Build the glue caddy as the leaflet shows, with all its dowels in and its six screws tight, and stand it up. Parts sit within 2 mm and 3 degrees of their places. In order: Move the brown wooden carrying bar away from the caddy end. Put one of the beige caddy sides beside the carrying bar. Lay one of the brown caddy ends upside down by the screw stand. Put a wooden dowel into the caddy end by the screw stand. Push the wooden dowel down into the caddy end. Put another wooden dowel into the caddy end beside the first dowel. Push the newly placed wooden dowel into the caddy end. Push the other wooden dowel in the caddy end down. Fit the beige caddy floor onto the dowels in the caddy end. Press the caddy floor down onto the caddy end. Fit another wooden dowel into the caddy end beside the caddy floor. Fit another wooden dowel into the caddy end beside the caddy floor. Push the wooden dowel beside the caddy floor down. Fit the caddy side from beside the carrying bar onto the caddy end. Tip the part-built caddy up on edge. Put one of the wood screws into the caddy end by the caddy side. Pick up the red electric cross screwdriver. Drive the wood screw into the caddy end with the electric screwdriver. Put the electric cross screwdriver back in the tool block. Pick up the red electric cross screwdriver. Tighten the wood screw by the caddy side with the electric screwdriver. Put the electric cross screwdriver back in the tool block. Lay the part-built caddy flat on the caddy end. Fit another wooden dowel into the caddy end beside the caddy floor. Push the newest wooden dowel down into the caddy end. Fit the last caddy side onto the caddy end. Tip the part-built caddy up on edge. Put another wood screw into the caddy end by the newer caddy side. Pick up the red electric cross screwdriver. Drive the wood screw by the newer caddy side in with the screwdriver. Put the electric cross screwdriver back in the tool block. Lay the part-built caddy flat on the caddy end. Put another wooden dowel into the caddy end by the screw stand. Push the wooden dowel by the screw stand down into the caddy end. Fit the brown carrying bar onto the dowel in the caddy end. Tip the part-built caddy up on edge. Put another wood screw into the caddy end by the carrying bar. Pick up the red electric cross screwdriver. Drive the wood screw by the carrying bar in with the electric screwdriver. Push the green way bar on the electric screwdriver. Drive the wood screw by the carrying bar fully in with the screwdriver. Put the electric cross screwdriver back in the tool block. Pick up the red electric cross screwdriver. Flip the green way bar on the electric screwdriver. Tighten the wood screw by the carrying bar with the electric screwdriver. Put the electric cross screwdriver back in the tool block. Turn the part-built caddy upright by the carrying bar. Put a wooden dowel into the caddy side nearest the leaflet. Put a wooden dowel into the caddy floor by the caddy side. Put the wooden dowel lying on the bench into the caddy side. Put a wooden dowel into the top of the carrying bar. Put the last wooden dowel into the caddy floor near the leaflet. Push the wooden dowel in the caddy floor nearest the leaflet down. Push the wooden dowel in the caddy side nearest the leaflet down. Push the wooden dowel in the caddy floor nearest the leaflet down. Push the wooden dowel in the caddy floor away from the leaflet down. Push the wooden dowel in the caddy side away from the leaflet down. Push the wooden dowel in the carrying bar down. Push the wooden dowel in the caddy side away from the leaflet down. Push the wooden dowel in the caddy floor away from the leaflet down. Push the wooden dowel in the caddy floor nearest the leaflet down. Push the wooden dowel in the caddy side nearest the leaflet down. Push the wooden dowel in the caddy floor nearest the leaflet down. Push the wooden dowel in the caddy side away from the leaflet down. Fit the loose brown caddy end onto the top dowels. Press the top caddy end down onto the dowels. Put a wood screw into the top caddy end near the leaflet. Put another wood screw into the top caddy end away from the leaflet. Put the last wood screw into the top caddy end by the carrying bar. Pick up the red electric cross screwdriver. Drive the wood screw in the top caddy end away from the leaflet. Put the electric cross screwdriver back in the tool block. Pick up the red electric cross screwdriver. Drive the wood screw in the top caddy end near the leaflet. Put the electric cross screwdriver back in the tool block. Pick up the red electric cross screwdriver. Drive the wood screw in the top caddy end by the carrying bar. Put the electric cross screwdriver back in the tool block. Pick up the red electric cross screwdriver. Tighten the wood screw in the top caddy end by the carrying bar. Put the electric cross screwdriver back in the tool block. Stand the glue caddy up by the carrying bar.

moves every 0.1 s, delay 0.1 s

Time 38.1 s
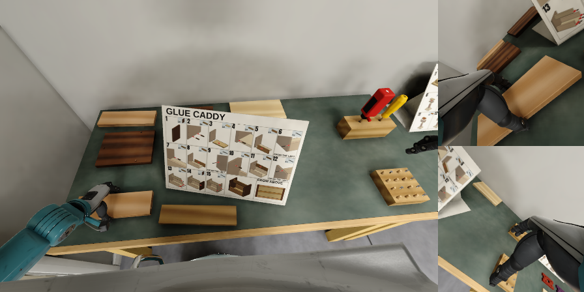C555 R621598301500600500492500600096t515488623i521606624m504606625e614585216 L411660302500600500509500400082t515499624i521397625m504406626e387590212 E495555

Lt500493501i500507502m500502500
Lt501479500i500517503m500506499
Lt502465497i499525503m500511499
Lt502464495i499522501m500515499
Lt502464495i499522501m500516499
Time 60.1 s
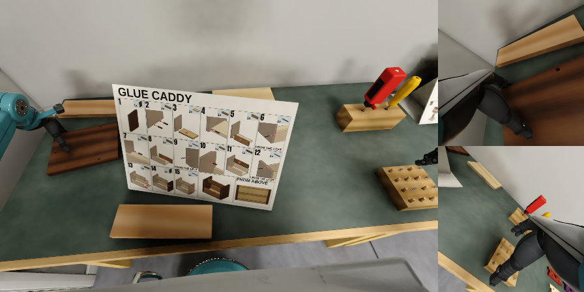C555 R621596287500600500492500600096t515488623i521606624m504606625e611582203 L369628342512598485561481423096t516512623i521396625m504393625e387577258 E495555

L500499485500494499500
L501500485499494499500m500503501
L501501485499494500500e493500487
L501501487500495500500
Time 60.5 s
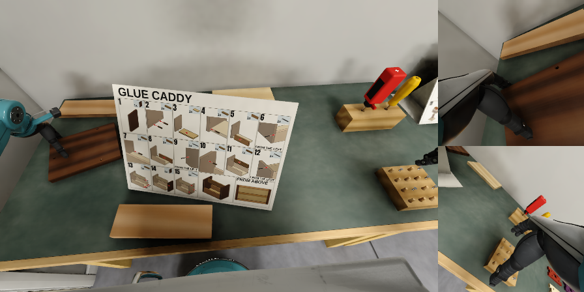C555 R621596287500600500492500600096t515488623i521606624m504606625e612582203 L369627336514598486568481429096t516512623i521396625m504393625e385578252 E495555

L501501490500496500500
L501501493500497500500
L500500495499498500500m500502500
hold
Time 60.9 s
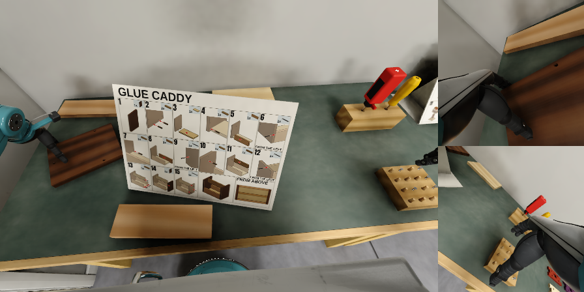C555 R621596287500600500492500600096t515488623i521606624m504606625e612582203 L369628331514598488572481433096t516512623i521396625m504394626e383579247 E495555

hold
hold
L501500496500498500500
L501500491500497500500
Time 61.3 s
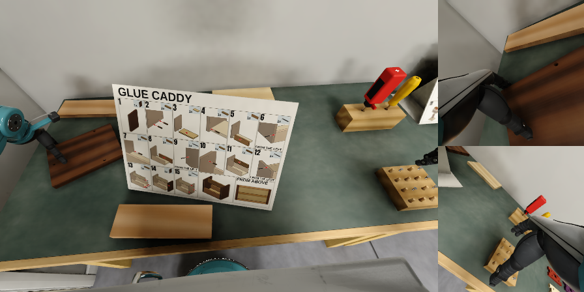C555 R621596287500600500492500600096t515488623i521606624m504606625e612582203 L369628331514598487573481434096t516512623i521396625m504395625e383578247 E495555

R500500500 L502499486500495500500m499501500
L503499482500493500500
L504499481500493500500
L505499481500493500500m500501500
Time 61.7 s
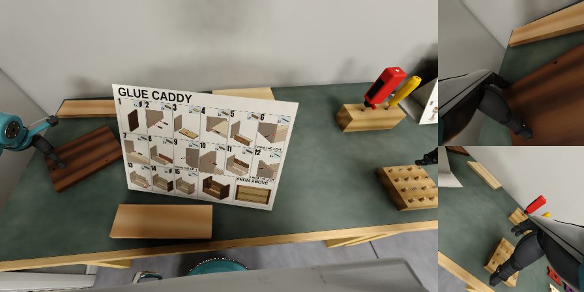C555 R621596287500600500492500600096t515488623i521606624m504606625e612582203 L370627324515598488578481440096t516512623i521396625m504394625e381579242 E495555

L506500481500493499500
L506501482500493499500
L507501483499493500500
L508501483499493500500
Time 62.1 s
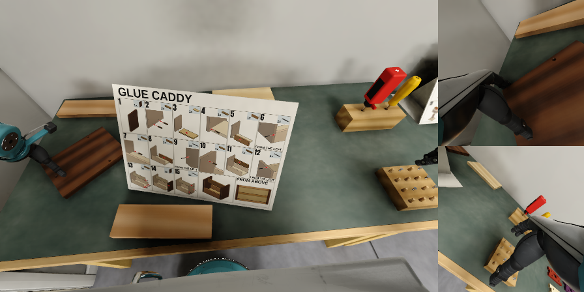C555 R621596287500600500492500600096t515488623i521606624m504606625e612582203 L373627316516598491584481450096t516512623i521396625m504394625e379580234 E495555

L509500482500493500500
L511500482500493500500i500498499
L512500483499493500500
L513500485499494499500i500498499m500500501
